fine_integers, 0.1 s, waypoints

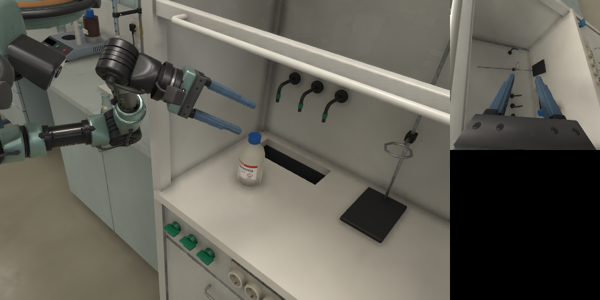R 594 -28 1330, 90 8 -43, -42 -18 -89, 46. Camera 511 -637 1676, 7 82 -57, 100 -5 6
59410,-2822,132974,-17102,13503,-9984,4583

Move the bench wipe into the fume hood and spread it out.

59885,1513,127271,-15414,17234,-9410,4583
